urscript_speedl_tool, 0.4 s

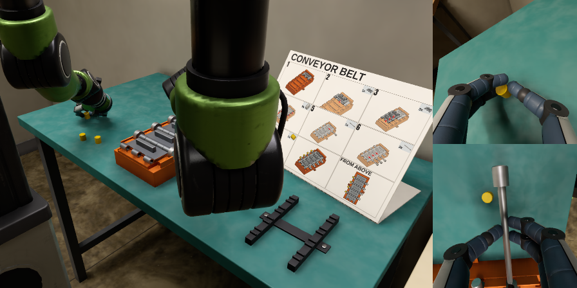R -9 472 700, -1 100 0, -66 -1 -75, 4, tips 0 -10 145, 12 11 146, -12 11 147. L -438 516 1117, -54 57 62, 84 42 35, 5, tips 0 12 144, 12 -4 143, -12 -15 147. Base. Camera 1379, 0 50 87, 100 0 0

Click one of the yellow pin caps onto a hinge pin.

speedl(in_tool([-0.021, 0.002, 0.001, 0.00, 0.00, 0.00]), a=5) # right
rq_move(255) # right
set_thumb([0.000, 0.000, 0.000]) # right
set_index([0.000, 0.000, 0.000]) # right
set_middle([0.000, 0.000, 0.000]) # right
speedl(in_tool([0.000, 0.000, 0.000, 0.00, 0.00, 0.00]), a=5) # left
rq_move(255) # left
set_thumb([0.000, 0.000, 0.000]) # left
set_index([0.000, 0.003, -0.003]) # left
set_middle([0.000, 0.003, -0.003]) # left
set_base([0.000, 0.000, 0.000])
